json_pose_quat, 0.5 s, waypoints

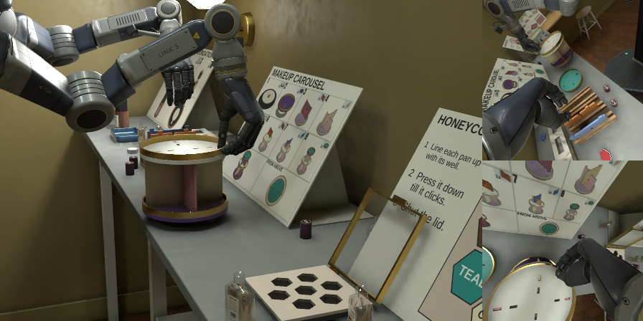R 549 -93 152, -43 18 -88, 82 -32 -47, 1, tips 15 37 124, 20 54 126, 3 53 124, -12 48 121, -28 51 109. L 491 338 178, 0 0 -100, -2 100 0, 16, tips 15 -31 124, 21 -62 125, 4 -62 125, -13 -63 122, -27 -65 109. Base. Camera 317 -1242 431, 21 94 -25, 98 -22 0
{"right": {"position": [0.549, -0.093, 0.152], "rotation": [0.204, -0.803, -0.544, 0.132], "gripper": 0.001, "thumb": [0.015, 0.037, 0.124], "index": [0.020, 0.054, 0.126], "middle": [0.003, 0.053, 0.124], "ring": [-0.012, 0.048, 0.121], "little": [-0.028, 0.051, 0.109]}, "left": {"position": [0.491, 0.338, 0.178], "rotation": [0.001, 0.011, -1.000, 0.000], "gripper": 0.016, "thumb": [0.015, -0.031, 0.124], "index": [0.021, -0.062, 0.125], "middle": [0.004, -0.062, 0.125], "ring": [-0.013, -0.063, 0.122], "little": [-0.027, -0.065, 0.109]}, "base": [0.000, 0.000, 0.000]}

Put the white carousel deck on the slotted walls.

{"right": {"position": [0.549, -0.092, 0.152], "rotation": [0.205, -0.803, -0.544, 0.132], "gripper": 0.031, "thumb": [0.015, 0.019, 0.124], "index": [0.020, 0.073, 0.126], "middle": [0.004, 0.072, 0.125], "ring": [-0.012, 0.073, 0.122], "little": [-0.027, 0.072, 0.109]}, "left": {"thumb": [0.016, -0.032, 0.125], "middle": [0.004, -0.062, 0.126]}}
